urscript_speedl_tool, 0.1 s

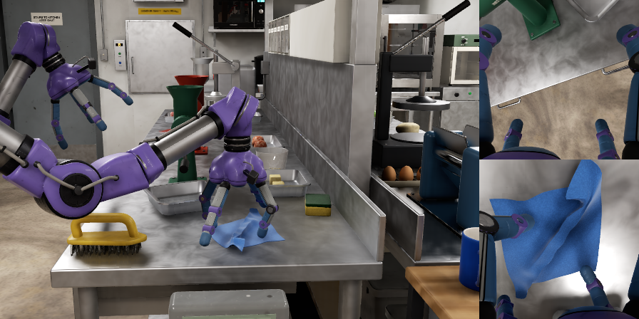R -5 409 1109, 0 100 0, -88 0 47, 105, tips 0 -60 180, 144 0 159, 0 65 179, -143 0 161. L -411 217 1444, 49 85 16, 39 -5 -92, 195, tips 0 110 179, 110 0 179, 0 -110 179, -110 0 179. Camera 1308, 0 22 98, 100 0 0

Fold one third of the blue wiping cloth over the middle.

speedl(in_tool([0.005, -0.001, -0.001, 0.00, 0.00, 0.00]), a=5) # right
rq_move(50) # right
set_thumb([0.000, -0.053, -0.010]) # right
set_index([0.000, 0.000, 0.000]) # right
set_middle([0.000, 0.046, -0.004]) # right
set_ring([0.000, 0.000, 0.000]) # right
speedl(in_tool([0.000, 0.000, 0.000, 0.00, 0.00, 0.00]), a=5) # left
rq_move(0) # left
set_thumb([0.000, 0.000, 0.000]) # left
set_index([0.000, 0.000, 0.000]) # left
set_middle([0.000, 0.000, 0.000]) # left
set_ring([0.000, 0.000, 0.000]) # left
